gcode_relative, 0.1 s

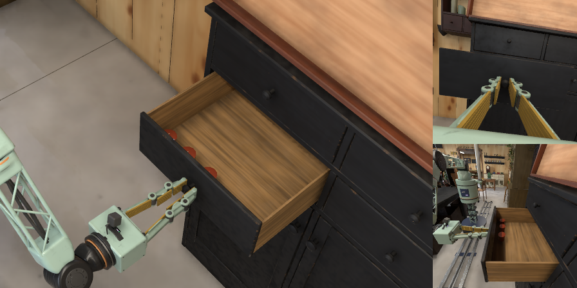R 984 482 71, -1 100 0, 100 1 0, 25. Camera 1614 -190 1458, -39 48 -79, 67 73 11

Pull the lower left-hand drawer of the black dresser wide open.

G91 G1 X-0.4 Y-11.8 Z0.0 A0.0 B0.0 C0.0 S0.5
